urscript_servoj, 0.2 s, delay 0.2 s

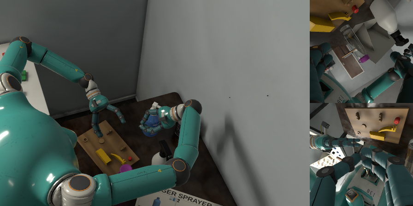R joints 92 43 -73 65 132 -88 129, 482 -46 908, -53 50 -69, -18 -85 -49, 0, tips 0 -9 145, 12 8 146, -12 8 147. L joints 56 65 -66 105 -31 37 -48, 389 61 827, -8 -94 -34, 76 -28 59, 107, tips 0 62 146, 12 -62 148, -12 -62 147. Torso joints 443. Base. Camera -138 -643 2300, 42 39 -82, 78 -62 11
servoj([1.6117, 0.7442, -1.2724, 1.1343, 2.3091, -1.5432, 2.2597]) # right
rq_move(255) # right
set_thumb([0.000, -0.009, 0.145]) # right
set_index([0.012, 0.008, 0.146]) # right
set_middle([-0.012, 0.008, 0.147]) # right
servoj([0.9704, 1.1358, -1.1562, 1.8296, -0.5410, 0.6500, -0.8447]) # left
rq_move(39) # left
set_thumb([0.000, 0.062, 0.146]) # left
set_index([0.012, -0.062, 0.148]) # left
set_middle([-0.012, -0.062, 0.147]) # left
set_torso([0.443])
set_base([0.000, 0.000, 0.0000])

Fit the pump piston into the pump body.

servoj([1.6280, 0.7434, -1.2645, 1.0894, 2.3151, -1.5859, 2.2436]) # right
set_thumb([0.000, -0.005, 0.143]) # right
set_index([0.012, 0.004, 0.145]) # right
set_middle([-0.012, 0.004, 0.145]) # right
servoj([0.9863, 1.1633, -1.2169, 1.8061, -0.2432, 0.6222, -0.3272]) # left
rq_move(94) # left
set_thumb([0.000, 0.050, 0.146]) # left
set_index([0.012, -0.044, 0.147]) # left
set_middle([-0.012, -0.046, 0.147]) # left
set_base([0.000, 0.000, -0.0001])
